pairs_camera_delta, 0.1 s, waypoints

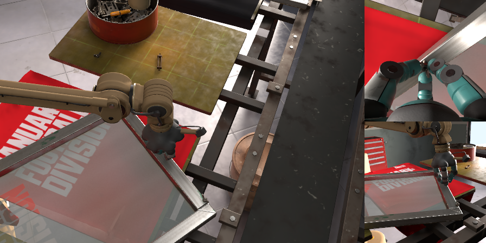R -46 76 1104, 5 58 81, -58 68 -45, 12, tips 0 -17 118, 13 8 121, -14 8 120. Camera 1001, 6 -58 -81

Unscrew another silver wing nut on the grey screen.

position x=+0 y=+0 z=-1 rotation rx=-1.1 ry=-15.2 rz=-20.8 grip=-12 thumb thumb_x=+0 thumb_y=+1 thumb_z=-1 index index_x=-8 index_y=-5 index_z=-6 middle middle_x=+7 middle_y=-4 middle_z=-4
